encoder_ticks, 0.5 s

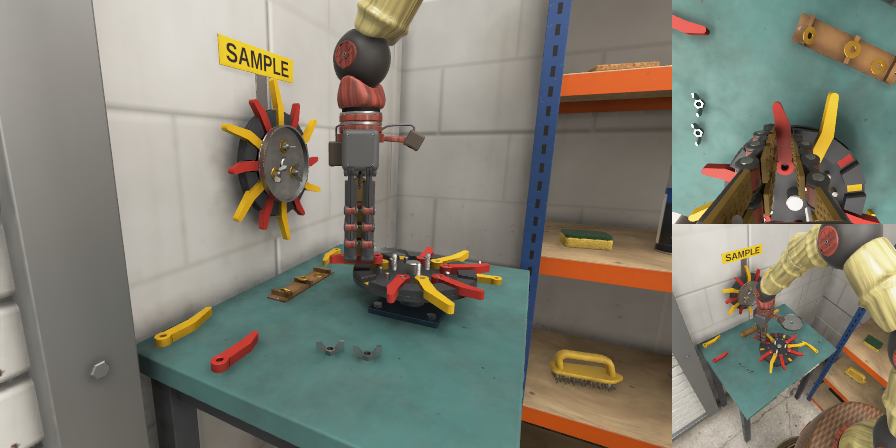R joints 15 28 34 82 1 36 -35, 615 -150 106, 0 0 -100, 34 -94 0, 16. Torso joints 317. Base. Camera 430 372 260, 39 -90 -21, -92 -39 0
2214,2368,2429,2984,2054,2456,1652,16,317,0,0,2048

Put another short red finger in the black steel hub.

2218,2368,2433,2987,2043,2451,1604,10,317,0,0,2048
